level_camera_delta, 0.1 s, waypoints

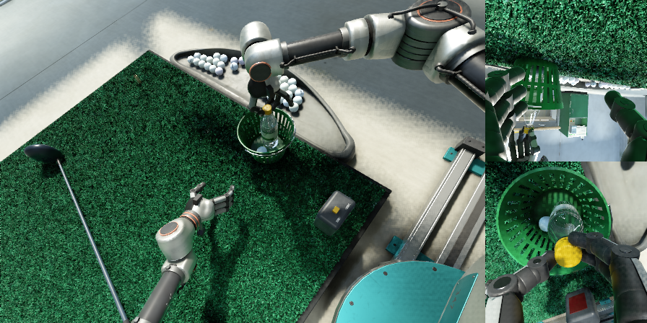R -16 575 501, 4 100 -1, 91 -3 41, 23, tips 0 -18 144, 23 11 145, 0 22 146, -23 77 145. L -209 700 277, 28 56 78, -94 1 33, 92, tips 0 55 145, 23 -54 146, 0 -54 147, -23 -55 147. Base. Camera 873, -15 87 47, 99 17 0

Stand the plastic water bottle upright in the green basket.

R500509500500500500486t500529484i500483492m500469485r500500500 L500500500500501501501t500501500m500500500r500500500 B500500500
